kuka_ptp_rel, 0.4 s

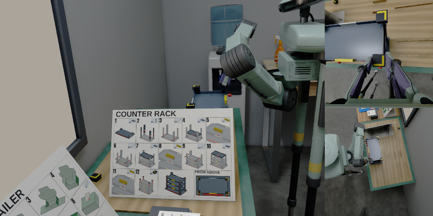R joints -56 120 35 137 51 110 -96, 449 -77 267, 38 16 -91, 1 -99 -17, 33. Torso joints 616. Base. Camera 458 1263 627, 20 -92 -33, -98 -19 -7

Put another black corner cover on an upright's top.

PTP_REL {A1 -1.13, A2 -6.44, A3 0.94, A4 -2.35, A5 -2.32, A6 -1.65, A7 2.05}
GRIP(0.2)
